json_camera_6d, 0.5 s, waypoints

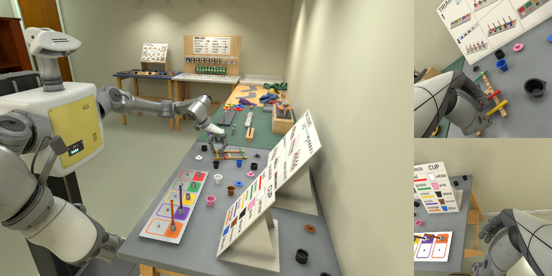R -211 183 465, -12 38 92, 76 63 -16, 47, tips 13 19 134, 25 82 136, 7 82 135, -10 43 71. L 51 63 1200, -2 88 47, -100 1 -6, 16, tips 16 -35 134, 26 -66 135, 7 -67 135, -11 -44 71. Base. Camera 579, 1 -92 -40
{"right": {"position": [-0.211, 0.183, 0.465], "rotation": [0.639, -0.677, 0.365, 0.760, 0.630, -0.161], "gripper": 0.047, "thumb": [0.013, 0.019, 0.134], "index": [0.025, 0.082, 0.136], "middle": [0.007, 0.082, 0.135], "ring": [-0.010, 0.043, 0.071]}, "left": {"position": [0.051, 0.063, 1.200], "rotation": [0.063, 0.466, -0.882, -0.998, 0.014, -0.064], "gripper": 0.016, "thumb": [0.016, -0.035, 0.134], "index": [0.026, -0.066, 0.135], "middle": [0.007, -0.067, 0.135], "ring": [-0.011, -0.044, 0.071]}, "base": [0.000, 0.000, 0.000]}

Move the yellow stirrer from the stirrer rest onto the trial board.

{"right": {"position": [-0.211, 0.184, 0.464], "rotation": [0.639, -0.677, 0.365, 0.760, 0.630, -0.161], "gripper": 0.047, "thumb": [0.013, 0.019, 0.134], "index": [0.026, 0.082, 0.136], "middle": [0.007, 0.082, 0.135], "ring": [-0.010, 0.043, 0.072]}, "left": {"position": [0.051, 0.078, 1.209], "rotation": [0.064, 0.466, -0.882, -0.998, 0.015, -0.064], "gripper": 0.016, "thumb": [0.016, -0.035, 0.134], "index": [0.026, -0.066, 0.135], "middle": [0.007, -0.067, 0.135], "ring": [-0.011, -0.044, 0.071]}, "base": [0.000, 0.000, 0.000]}
